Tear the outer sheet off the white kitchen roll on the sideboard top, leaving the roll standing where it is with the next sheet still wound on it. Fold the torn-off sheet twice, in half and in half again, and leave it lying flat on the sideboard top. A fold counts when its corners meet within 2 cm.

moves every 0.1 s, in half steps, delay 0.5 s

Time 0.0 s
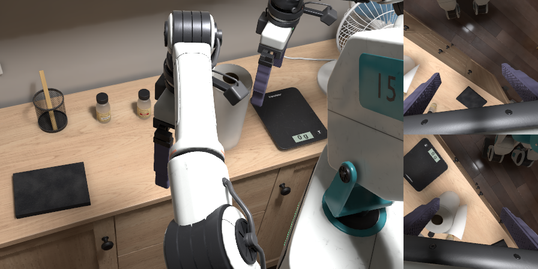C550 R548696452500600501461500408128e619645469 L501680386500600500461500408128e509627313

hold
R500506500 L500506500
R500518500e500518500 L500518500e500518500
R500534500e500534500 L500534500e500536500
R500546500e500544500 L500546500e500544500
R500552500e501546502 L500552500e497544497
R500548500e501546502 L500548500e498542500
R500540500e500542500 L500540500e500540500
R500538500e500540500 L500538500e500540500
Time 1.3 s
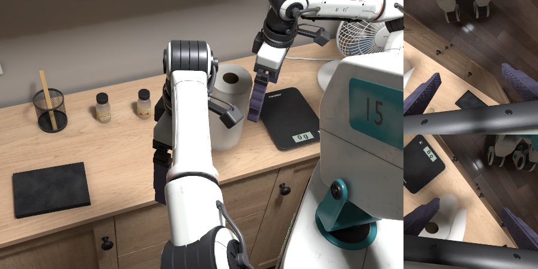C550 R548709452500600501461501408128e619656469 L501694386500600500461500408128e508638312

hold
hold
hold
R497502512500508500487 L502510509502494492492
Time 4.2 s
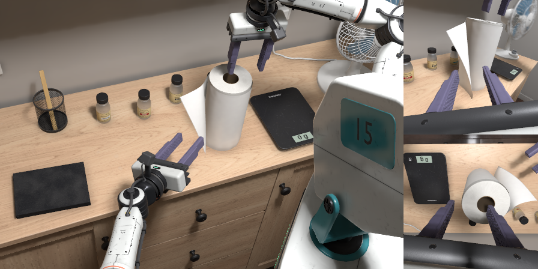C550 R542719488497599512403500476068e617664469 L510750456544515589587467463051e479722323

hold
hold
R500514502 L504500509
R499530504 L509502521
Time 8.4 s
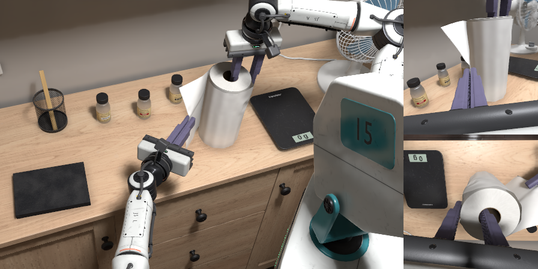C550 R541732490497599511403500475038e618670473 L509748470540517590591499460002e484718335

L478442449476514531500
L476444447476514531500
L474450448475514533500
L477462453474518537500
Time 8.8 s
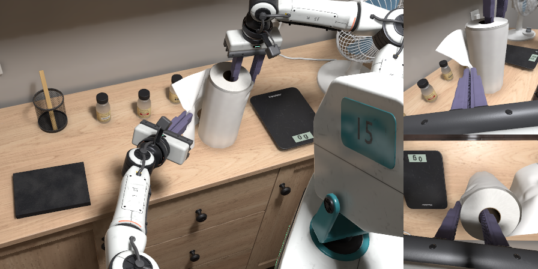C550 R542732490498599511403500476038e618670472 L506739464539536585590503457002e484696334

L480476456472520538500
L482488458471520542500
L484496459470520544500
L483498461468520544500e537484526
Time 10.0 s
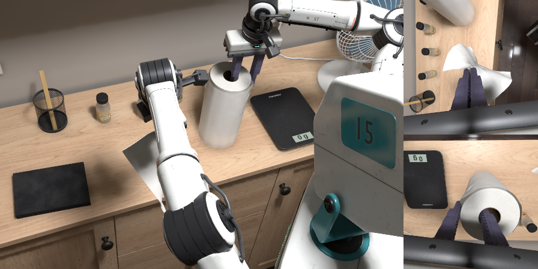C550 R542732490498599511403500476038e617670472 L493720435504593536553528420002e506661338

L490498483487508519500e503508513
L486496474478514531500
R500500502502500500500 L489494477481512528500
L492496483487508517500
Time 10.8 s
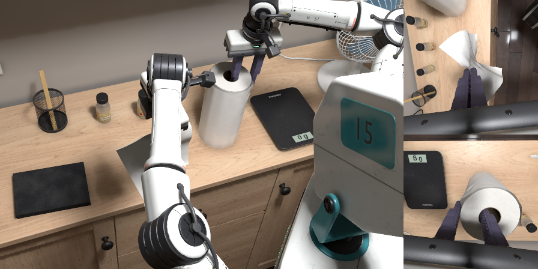C550 R542732490497599511403500476042e618670472 L490719431491596526543527414002e503667340

hold
hold
hold
hold
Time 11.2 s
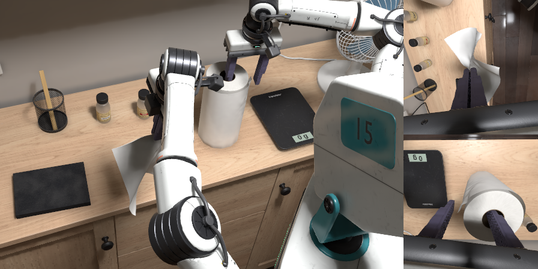C550 R542732490497599512403500476068e618670472 L490719430486597522539526412002e504666341

hold
hold
hold
hold
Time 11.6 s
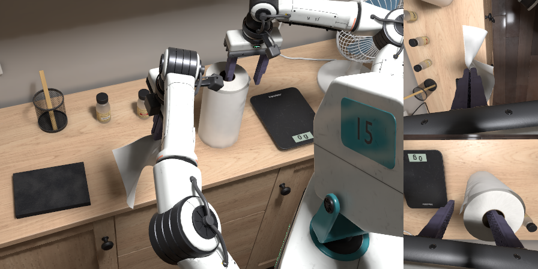C550 R542732490497599512403500476068e618670472 L490719430486597522539526412002e504666341

hold
hold
hold
hold
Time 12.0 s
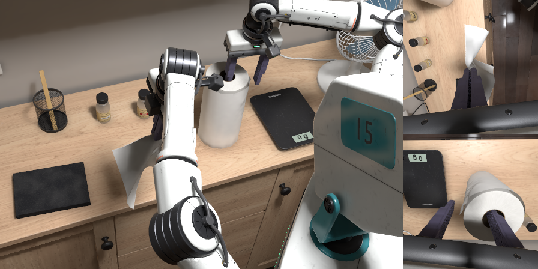C550 R542732490497599512403500476068e618670472 L490719430486597522539526412002e504666341

hold
R500490500
R500476498
R500458498
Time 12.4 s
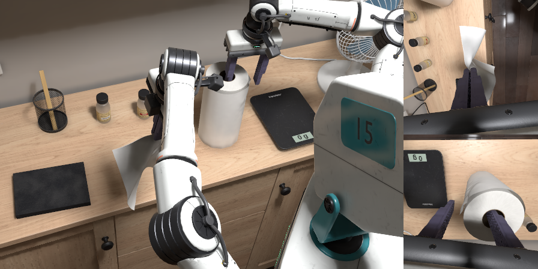C550 R542732490497599512403500476068e618670472 L490719430486597522539526412002e504666341

R499446496500500500506
R498444493498500501500
R496450484495502505515
R491468469487506509500
R485484453480510515513
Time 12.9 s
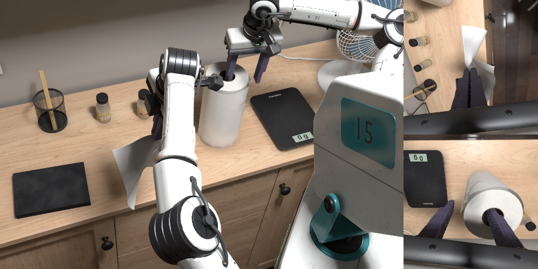C550 R542730490497599512403500476068e618669472 L490719430486597522539526412002e504666341

R481496444472512520500
R481500437470512521509
R479500435469512523500
R479500435469512523507
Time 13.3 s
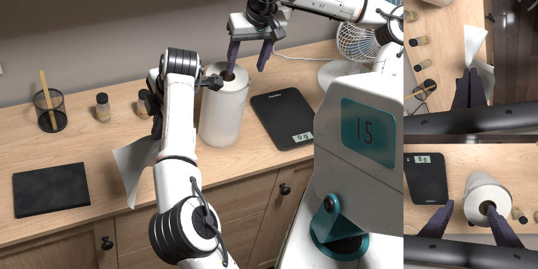C550 R541718488496599510403498477081e617665469 L490719430486597522539526412002e504666341

R479500437470512521500
R480500441472512520500
R485498453479510517500
R489498468484506513500
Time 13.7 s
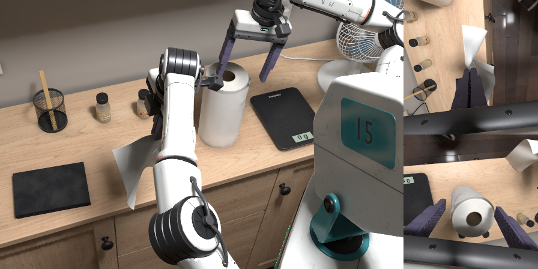C550 R537716475480597490403479489103e623672472 L490719430486597522539526412002e504666341

R494500484
L500500500
hold
hold
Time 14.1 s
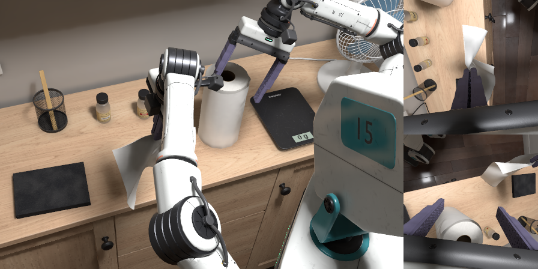C550 R532716461463589473407462504110e628685476 L490719430486597522539526412002e504666341

hold
hold
Le491512502
Le483524504
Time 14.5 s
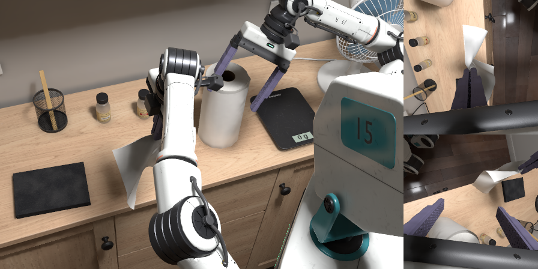C550 R531716458459586470409459507110e628688477 L490719430486597522539526412002e504666341

R500500500 Le480528505
Le482528506
L501506494496502499500
L505514487493502496500
L510524476489502495500
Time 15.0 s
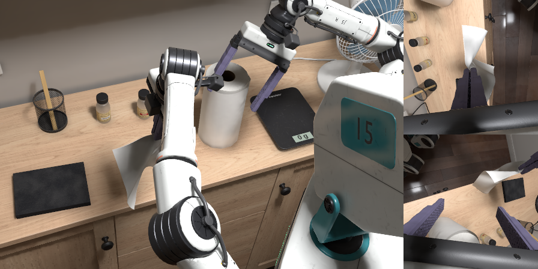C550 R531716458459586470409459507110e628688477 L490719430486597522539526412002e503667341

L513534464483504494500
L512540462482504491500
L512542468484504492500
L510544478487502495500
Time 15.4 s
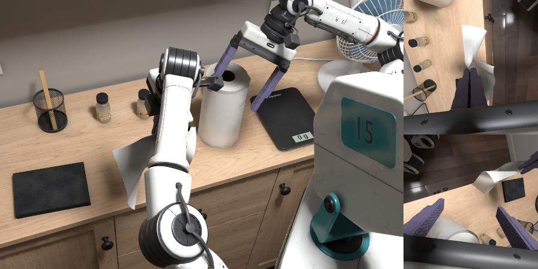C550 R531716458459586470409459507110e628688477 L490720429487597521539524411002e499673342

L504548491
L500550502500500500500
L496548507504500501500
L491536518506500501500
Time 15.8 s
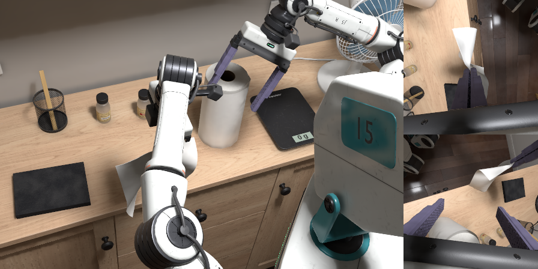C550 R531716458459586470409459507110e628688477 L492726423492599511538513408002e498675342

L485522535509500504500
L482512547511500505500e507522522
L481506551511500505500e510524525
L478504552513500505500
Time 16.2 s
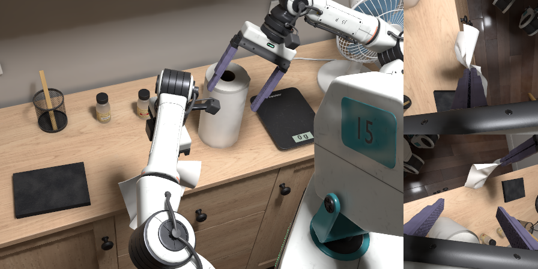C550 R531716458459586470409459507110e628688477 L493736420494600506537508408002e495679342

L478504554515500508500
L478506554516500508500
L478508554519502507500
L478508554521502507500e498526508
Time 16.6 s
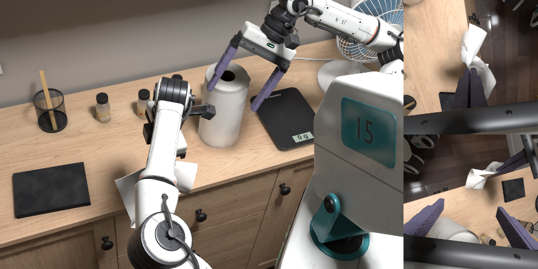C550 R531716458459586470409459507110e628688477 L490742428492599513537515408002e496685346

L478508554522500510500e495530505
L478510554524500510500
L478512552524500510500
L480512545522500510500
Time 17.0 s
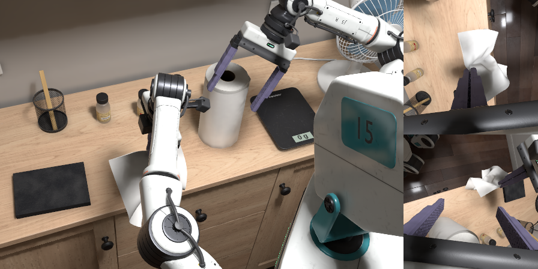C550 R531716458459586470409459507110e628688477 L486743438487597521536524410002e498687350

L487510536517500506500
L491506520512500503500
hold
L500500502
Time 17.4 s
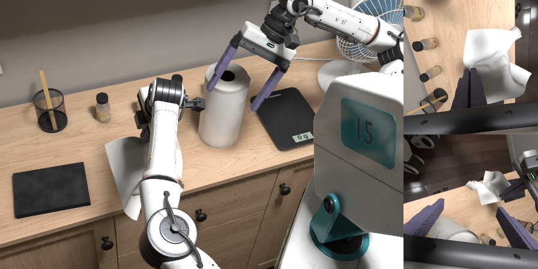C550 R531716458459586470409459507110e628688477 L481745450482591536534540415002e498693351

hold
hold
hold
hold
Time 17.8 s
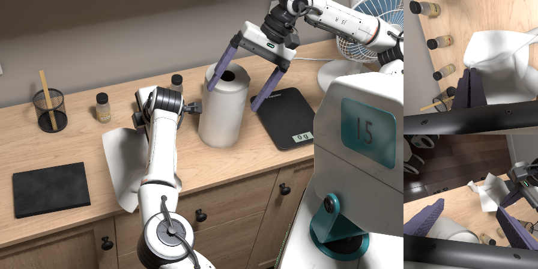C550 R531716458459586470409459507110e628688477 L478748458478585547532552421002e497696351

hold
hold
hold
L501494494498500500500
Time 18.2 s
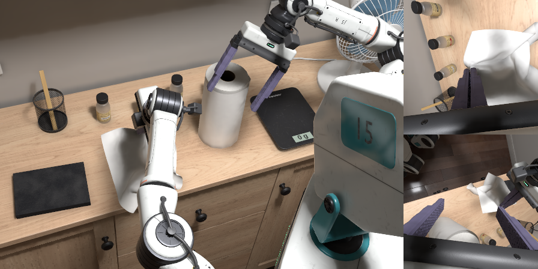C550 R531716458459586470409459507110e628688477 L478748458478585548532553421002e497696351

L505484487496500499500
L510472478494500499500
L512464470492500498500
L513460466491500496500
L515460467491500496500
L513462464489500495500
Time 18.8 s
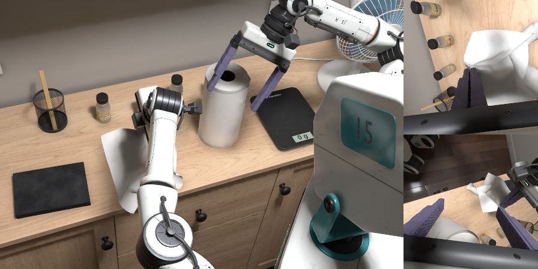C550 R531716458459586470409459507110e628688477 L478747457478585547532552421002e497696351

L516462463489500495500
L516464461487500495500
L517466459485500494500
L517468457485500494500
